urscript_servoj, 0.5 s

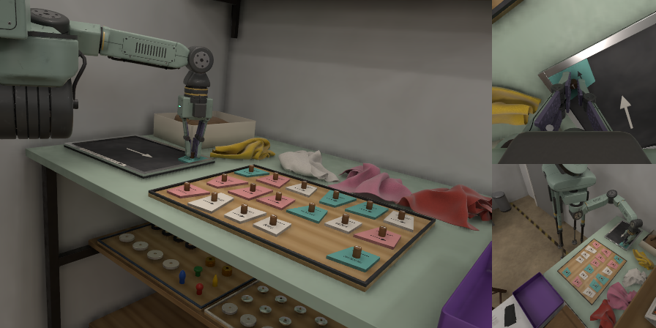R joints -92 107 94 97 74 84 -93, 607 358 39, 0 0 -100, -100 0 0, 10. Torso joints 543. Base. Camera 248 -710 319, 43 86 -26, 90 -42 9
servoj([-1.6126, 1.8597, 1.6390, 1.6996, 1.2917, 1.4718, -1.6291])
rq_move(233)
set_torso([0.543])
set_base([0.000, 0.000, 0.0000])

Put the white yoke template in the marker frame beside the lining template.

rq_move(188)
set_base([0.000, 0.000, 0.0002])
